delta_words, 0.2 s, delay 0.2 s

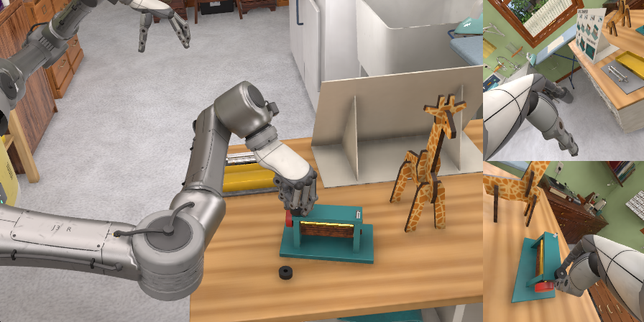R 56 648 800, 0 100 -1, 77 -1 -64, 11, tips 15 31 134, 16 69 135, 7 48 69, -11 45 61. L -256 492 1343, 0 100 0, -98 0 -17, 104, tips 9 10 133, 25 -112 135, 6 -113 135, -11 -113 131. Camera 758, -5 55 83, 100 8 0

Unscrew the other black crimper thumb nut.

R right 1 ccw 27 close 11t501515496i502485495m500501499r500502499 L right 0 tipaway 0
